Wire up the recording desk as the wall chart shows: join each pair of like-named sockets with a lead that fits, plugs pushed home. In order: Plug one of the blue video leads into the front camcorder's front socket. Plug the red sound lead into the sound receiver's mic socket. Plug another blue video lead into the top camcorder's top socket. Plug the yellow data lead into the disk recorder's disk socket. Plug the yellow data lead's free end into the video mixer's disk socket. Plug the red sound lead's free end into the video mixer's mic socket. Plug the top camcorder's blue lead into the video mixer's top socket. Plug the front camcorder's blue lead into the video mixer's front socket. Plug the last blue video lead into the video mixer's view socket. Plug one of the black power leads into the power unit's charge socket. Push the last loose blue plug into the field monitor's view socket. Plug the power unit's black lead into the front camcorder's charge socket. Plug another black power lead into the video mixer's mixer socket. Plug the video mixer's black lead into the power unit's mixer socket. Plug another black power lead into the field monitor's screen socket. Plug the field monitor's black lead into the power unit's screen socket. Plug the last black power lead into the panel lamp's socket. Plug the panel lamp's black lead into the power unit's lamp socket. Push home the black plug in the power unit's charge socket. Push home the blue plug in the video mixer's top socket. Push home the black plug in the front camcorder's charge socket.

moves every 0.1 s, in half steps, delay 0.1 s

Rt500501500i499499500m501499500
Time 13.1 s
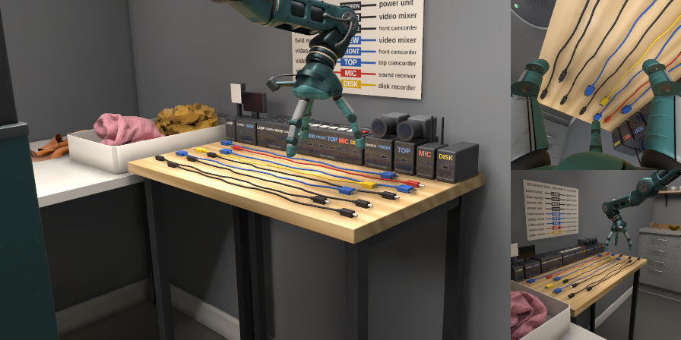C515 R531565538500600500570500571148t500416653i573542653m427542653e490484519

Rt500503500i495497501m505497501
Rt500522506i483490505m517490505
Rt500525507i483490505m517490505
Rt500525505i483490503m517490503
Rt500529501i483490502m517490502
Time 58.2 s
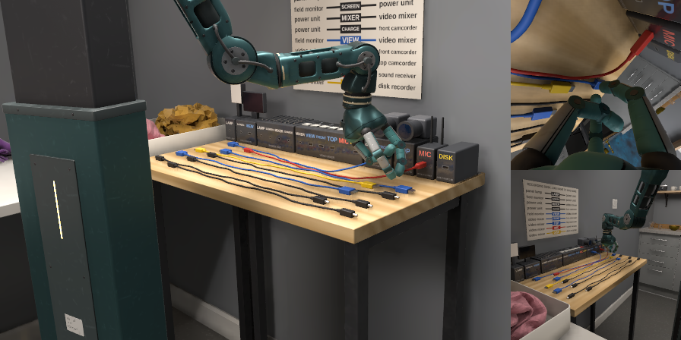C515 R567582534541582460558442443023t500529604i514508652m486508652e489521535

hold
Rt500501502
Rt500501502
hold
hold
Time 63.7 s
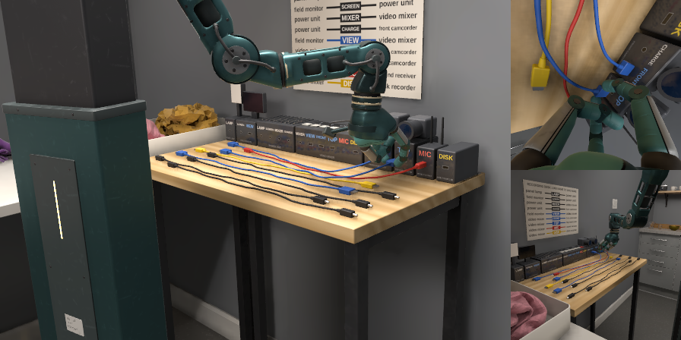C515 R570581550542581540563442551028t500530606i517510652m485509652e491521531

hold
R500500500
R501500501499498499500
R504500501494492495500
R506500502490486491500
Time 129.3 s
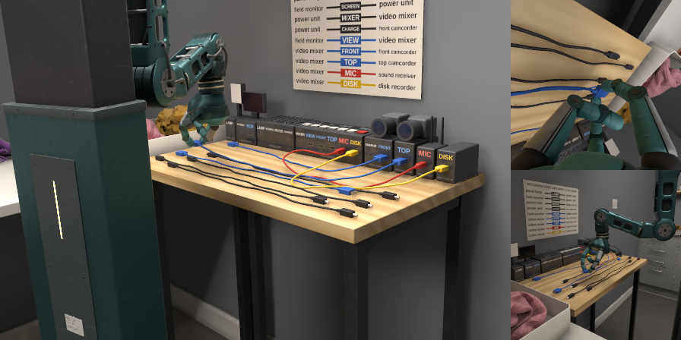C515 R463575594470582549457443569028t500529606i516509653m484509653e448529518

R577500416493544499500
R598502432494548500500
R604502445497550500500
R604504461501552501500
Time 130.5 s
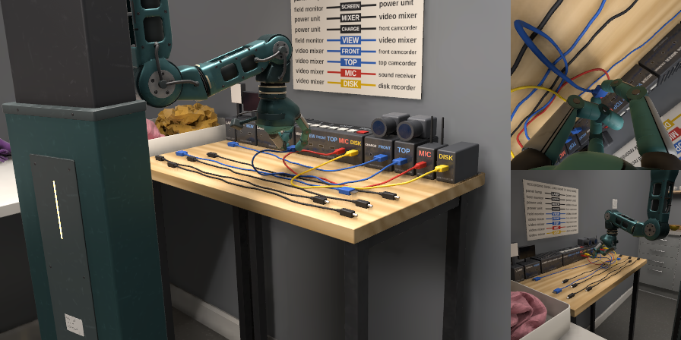C515 R518576575526581553540441570028t500529606i516509653m484509653e454530529

R554520548499530501500
R541522539499520501500
R531516528499510501500
R519508517500504500500
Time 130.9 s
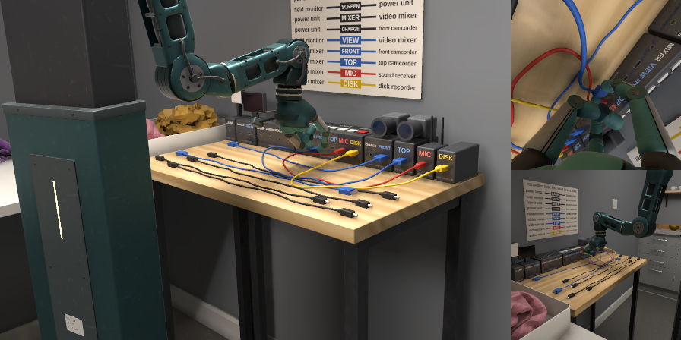C515 R532579585538582543558442558028t500529606i516509653m484509653e465528536

R512502511
hold
hold
R500500500
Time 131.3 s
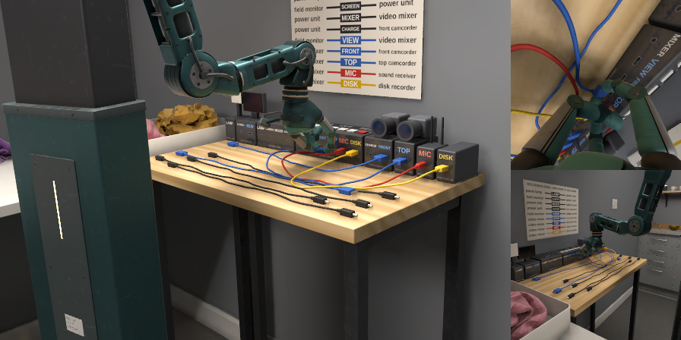C515 R536581589539582542560443556028t500529606i516509653m484509653e469527539

hold
hold
R503500500504498498500
R507500501507498498500
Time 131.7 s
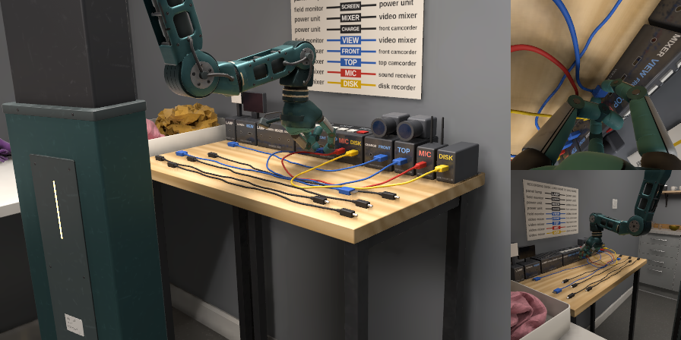C515 R536581589539582542560443556028t500529606i516509653m484509653e469527539

R509500502506498500500
R506500505
hold
R500500503
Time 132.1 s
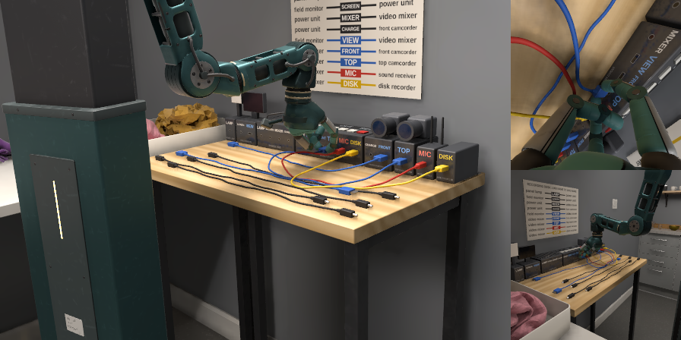C515 R538581589539580546559440555028t500529606i516509653m484509653e469527538

hold
hold
R500500500
R503500503497500500500
R504500504
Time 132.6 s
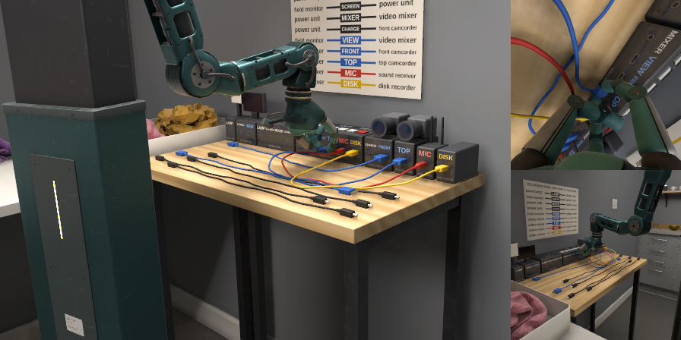C515 R538581590539580545559440555028t500529606i516509653m484509653e469527539

R505500507
R505500507
R507498507
Ri499499499m501499500
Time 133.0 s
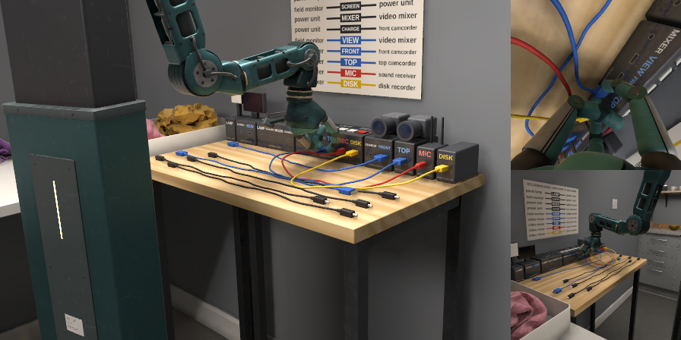C515 R538581591539581544559441555028t500529606i516509653m484509652e471527540

R504500504i498499498
Ri497498497m502499500
Ri495497496m503498500
Ri494496496m504497499
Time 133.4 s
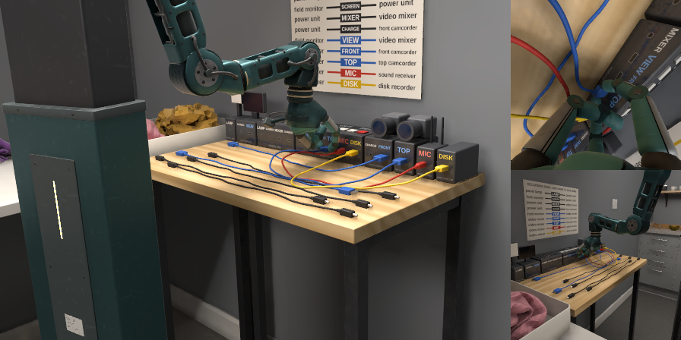C515 R539581591539581544559441555029t500529606i517510653m483510653e471527540

Ri493496497m506497498
hold
Ri505503500m497501500
Ri508505499m496502500
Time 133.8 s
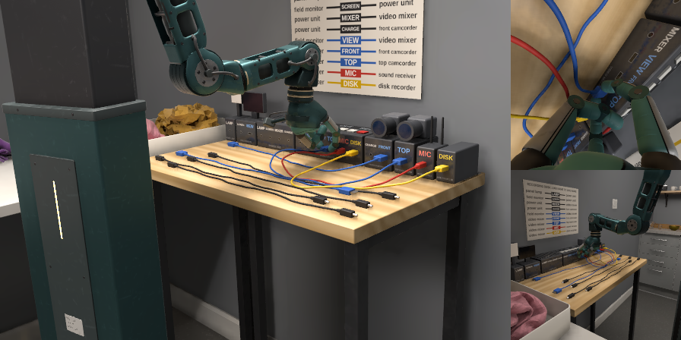C515 R539581591539581544559441555028t500529606i516509651m483510654e471527540

Rm495503500
hold
Ri500500501m499500499
Ri497498501m501499499
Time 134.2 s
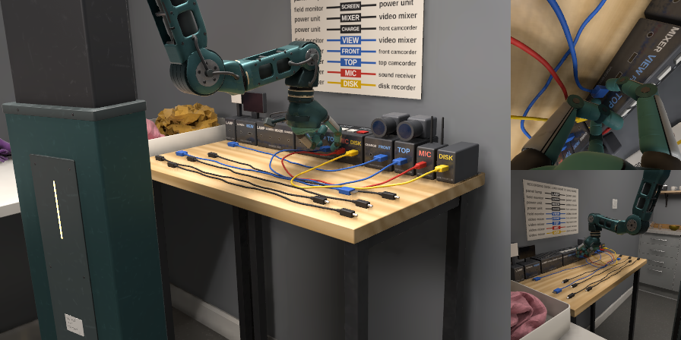C515 R539581592539581544559441555037t500529606i523514650m479512653e471527540

Ri497498501
Ri498499501
Ri499499501
hold
hold
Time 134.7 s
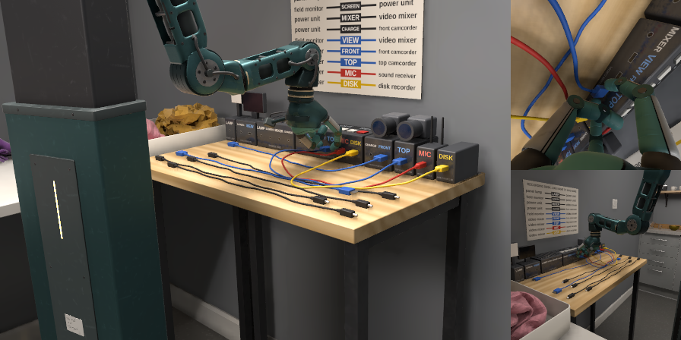C515 R539581591539581544559441555034t500529606i521512652m480512653e471527540

R488500492496504499500
R478502486494508498500
R479504484494508498500
R485504490494506498500
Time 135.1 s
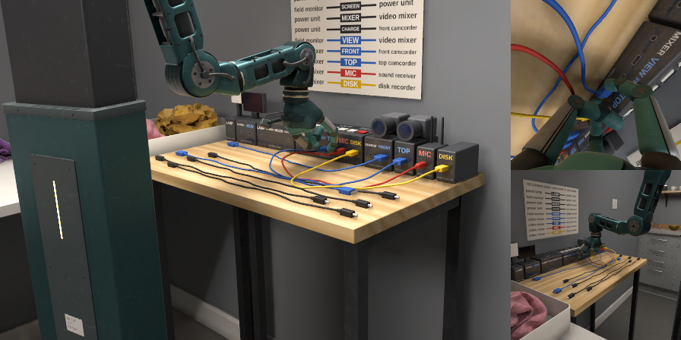C515 R537581589542581541560442555034t500529606i520512652m480512653e469527539

R491502495
hold
hold
hold
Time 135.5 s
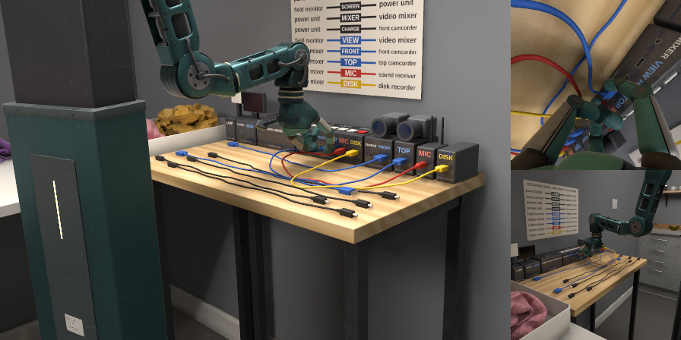C515 R535582588543582538561442555034t500529606i520512652m480512653e467528538

Ri493496501m507496501
hold
Ri492495500m508495500
Ri494497499m506497499
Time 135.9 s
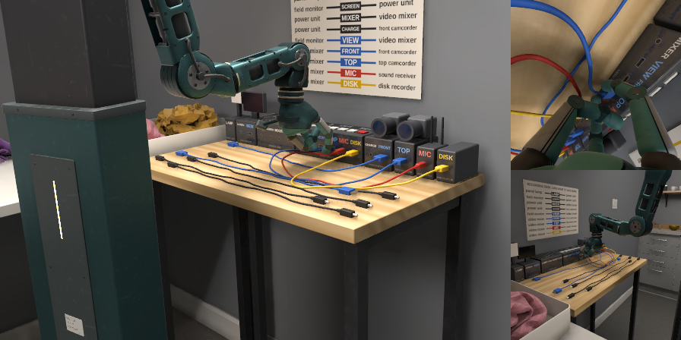C515 R535582588543582538561442555026t500529606i515509654m485509654e467528538

hold
hold
hold
hold
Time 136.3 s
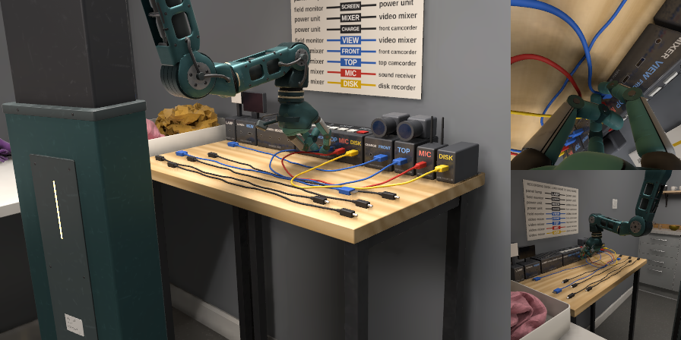C515 R535582588543582538561442555020t500529606i511506653m489506653e467528538

hold
Rt500500499
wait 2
R506500502
R510500504t500500501
R512500508
R512500508t500500498
